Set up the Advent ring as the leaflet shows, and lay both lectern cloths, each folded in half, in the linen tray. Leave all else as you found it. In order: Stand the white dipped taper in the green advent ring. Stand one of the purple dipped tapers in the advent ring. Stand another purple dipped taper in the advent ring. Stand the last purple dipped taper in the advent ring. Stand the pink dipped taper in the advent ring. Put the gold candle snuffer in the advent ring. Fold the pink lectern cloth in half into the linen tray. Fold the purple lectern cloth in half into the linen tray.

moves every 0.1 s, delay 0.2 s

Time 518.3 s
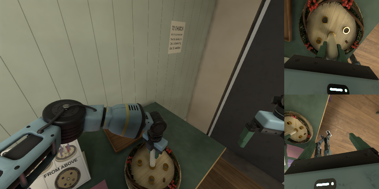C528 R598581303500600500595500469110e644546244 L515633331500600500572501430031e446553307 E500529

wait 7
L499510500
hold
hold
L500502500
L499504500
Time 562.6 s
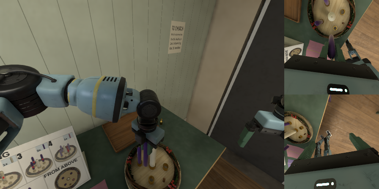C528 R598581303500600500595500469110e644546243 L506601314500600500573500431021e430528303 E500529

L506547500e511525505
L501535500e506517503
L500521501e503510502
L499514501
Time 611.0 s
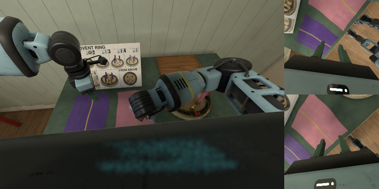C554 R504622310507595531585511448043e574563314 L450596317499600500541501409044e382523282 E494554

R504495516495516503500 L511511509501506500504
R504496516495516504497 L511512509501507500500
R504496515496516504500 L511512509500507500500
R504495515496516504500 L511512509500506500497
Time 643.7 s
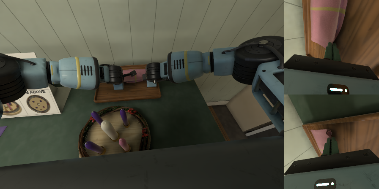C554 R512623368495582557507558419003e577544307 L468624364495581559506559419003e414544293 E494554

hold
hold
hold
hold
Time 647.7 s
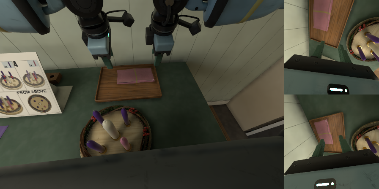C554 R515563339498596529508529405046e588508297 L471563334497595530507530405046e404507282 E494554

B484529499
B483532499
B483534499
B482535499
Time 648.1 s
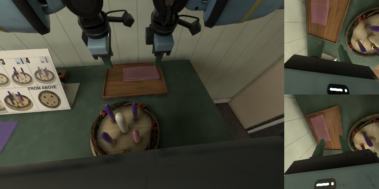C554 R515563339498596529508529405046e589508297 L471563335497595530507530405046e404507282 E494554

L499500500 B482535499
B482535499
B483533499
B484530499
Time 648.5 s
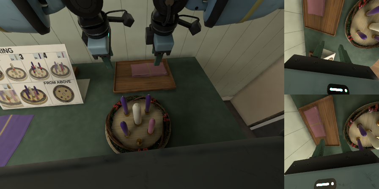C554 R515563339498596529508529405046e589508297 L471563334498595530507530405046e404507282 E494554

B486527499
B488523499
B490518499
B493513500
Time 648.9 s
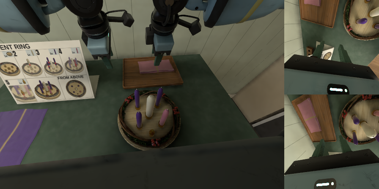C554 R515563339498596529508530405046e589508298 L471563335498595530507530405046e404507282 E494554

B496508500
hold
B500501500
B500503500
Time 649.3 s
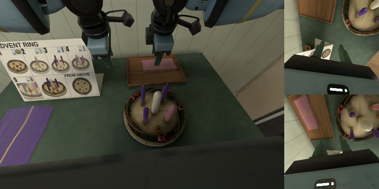C554 R515563339498596530508530405046e589508298 L471563335498595530507530405046e404507282 E494554

B499507500
B499510500
B499512500
B499514500
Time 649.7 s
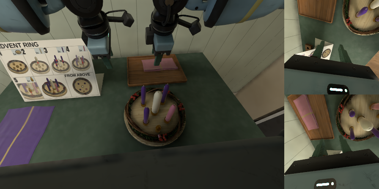C554 R515563339498596529508529405046e588508297 L471563334497595530507530405046e404507281 E494554

B498516500
B498518500
B498520500
B497522500
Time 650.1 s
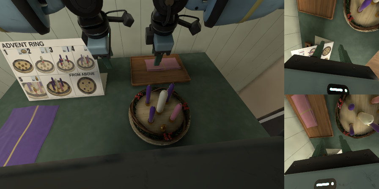C554 R515563339498596529508529405046e588508297 L471563334497595530507530405046e404507281 E494554

B497524500
B497526500
B497528500
B497530500
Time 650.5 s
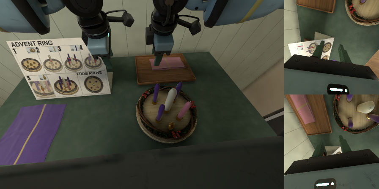C554 R515563339498596529508529405046e589508297 L471563334497595530507530405046e404507282 E494554

B497531499
B497533499
B497534500
B496535500
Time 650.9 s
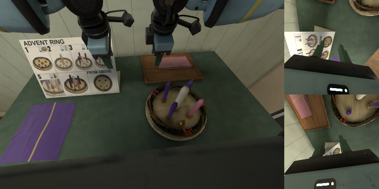C554 R515563339498596529508529405046e589508297 L471563334498595530507530405046e404507282 E494554

B496536500
B496537500
B496538500
B496538500
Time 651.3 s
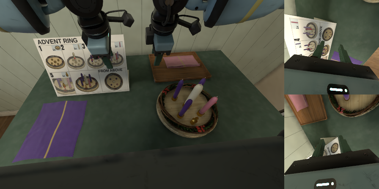C554 R515563339498596529508529405046e589508297 L471563334497595530507530405046e404507282 E494554

B496539500
B496539500
B496539500
B496540500
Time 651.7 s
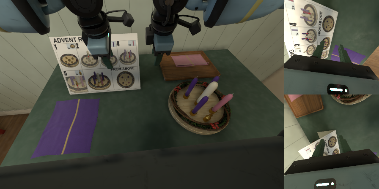C554 R515563339498596529508529405046e589508297 L471563334497595530507530405046e404507282 E494554

B496539500
B496539500
B496539500
B496538500
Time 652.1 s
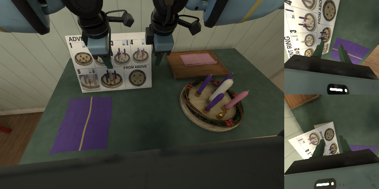C554 R515563339498596529508529405046e589508297 L471563334498595530507530405046e404507282 E494554

B496537500
B496536500
B496535500
B496534500
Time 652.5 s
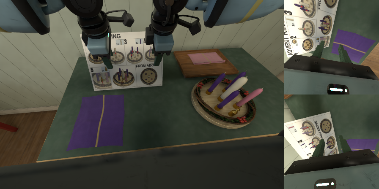C554 R515563339498596529508529405046e589508297 L471563334498595530507530405046e404507282 E494554

B496533500
B497532500
B497530500
B497528500
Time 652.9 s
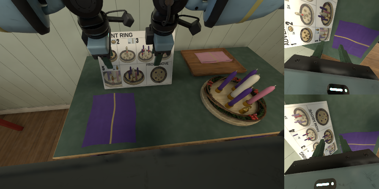C554 R515563339498596529508529405046e589508297 L471563334498595530507530405046e404507282 E494554

B497526500
B498524499
B498523499
B498521500
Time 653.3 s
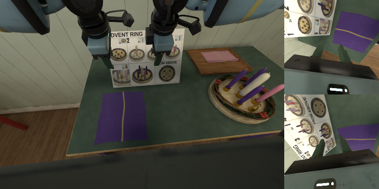C554 R515563339498596529508529405046e589508297 L471563334498595530507530405046e404507282 E494554

B498518501
B498516500
B498514500
B499511500
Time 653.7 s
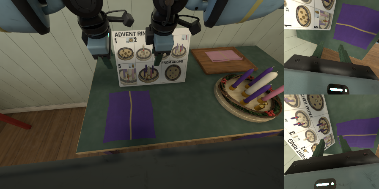C554 R515563339498596529508529405046e589508297 L471563334498595530507530405046e404507282 E494554

B499509500
B499506500
B500504500
hold
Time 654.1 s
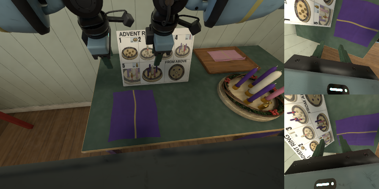C554 R515563339498596529508529405046e589508297 L471563334498595530507530405046e404507282 E494554

hold
hold
hold
hold
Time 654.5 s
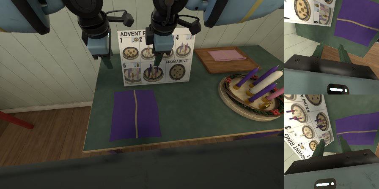C554 R515563339498596529508529405046e589508297 L471563334498595530507530405046e404507282 E494554

hold
R500508497499500500500 L500508497499500500500
R500517492497500500500 L500517493497500500500
R500527488495500499500 L499527488495500500500
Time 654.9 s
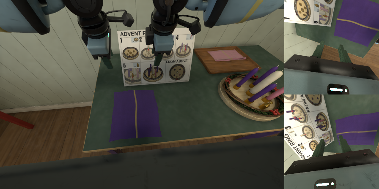C554 R515563339498596529508529405046e589508297 L471564334498595530507530405046e404507282 E494554

R500534485494500499500 L499534485494500499500
R500536483494500500500 L500536484494500499500e496515504
R500536483494501500500 L500536483494500499500e497513503
R500537483494501499500e498516506 L500537482494500500500
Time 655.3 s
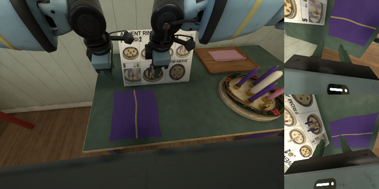C554 R515576333499598522508522403046e589513299 L470576329498597523508523403046e403513283 E494554

R500536483493500499500e497513505 L499536483493501500500
R499535483493500500500 L499535485494501499500
R500538482493500500500 L498538484493500499500
R500535484494500500500 L500535484494500499500
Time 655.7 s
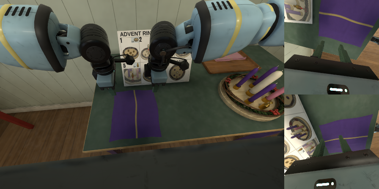C554 R515592326499599512507512401046e588519302 L470592321499599513507513401046e402518285 E494554

R501537485494500499500 L501537484494500500500
R501538488495500499500 L500537487495500500500
R501536491497501500500 L499536492497500499500e502519503
R500529495498501500500 L500530495498500499500e503515503
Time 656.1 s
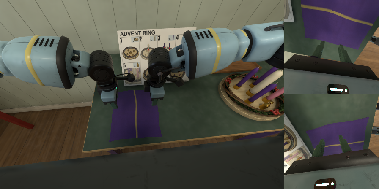C554 R515608319500600503507503400046e587528304 L470609314499600504507504400046e401528287 E494554

R500522497 L501523497
R500517498 L500517498499500500500
R500512500 L500512500
R501512500 L500512500
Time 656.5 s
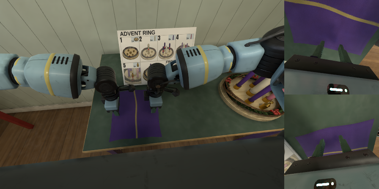C554 R515621316501600500506500400046e585536305 L470621312500600501507501400046e402536288 E494554

R500511500 L500511500
R500507500 L500507500
hold
hold
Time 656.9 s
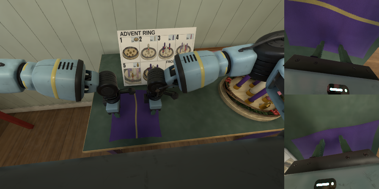C554 R515626316501600500506500400046e584540306 L470626312500600500507500400046e403539289 E494554

hold
R500500500 L500500500
R500502500 L500502500
R500503500 L500503500
R500503500 L500503500
R500503500 L500503500
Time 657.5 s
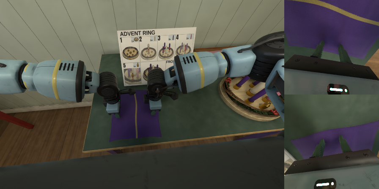C554 R515626316501600500506500400046e584540306 L470627312500600501507501400046e403540289 E494554

R500503500 L500503500
R500503500 L500503500
R500503500 L500503500
R500504500 L500504500
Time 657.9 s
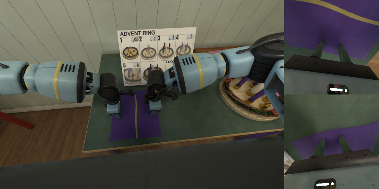C554 R515627316501600500506500400046e584541306 L470628312500600501507501400046e404541289 E494554

hold
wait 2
R500503500500500500493 L500504500500500500493
L500503500
L499503500
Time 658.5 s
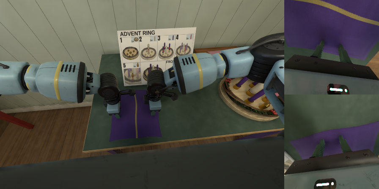C554 R515627317501600500506500400046e584541306 L470628312500600501507501400046e404541289 E494554

hold
R500503500500500500494 L499503500500500500494
hold
hold
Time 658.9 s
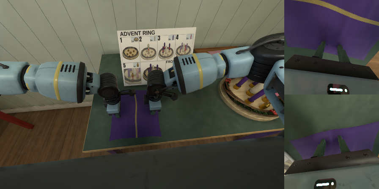C554 R515627316500600500507500400040e584541306 L470628312500600501507501400040e403541289 E494554

hold
R500503501500500500494 L499503501500500500495
hold
hold
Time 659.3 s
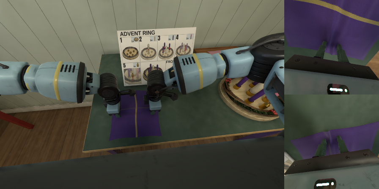C554 R515627316500600500507500400035e584541306 L470628312500600501507501400035e403541289 E494554

hold
R500503500500500500494 L499503500500500501493
hold
L500504500500500500500
hold
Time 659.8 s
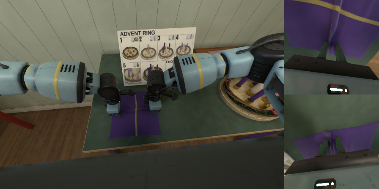C554 R515627316500600500507500400025e584541306 L470628312500600501507501400025e404541289 E494554

R500503501500500500495 L499503501500500500495
hold
hold
hold
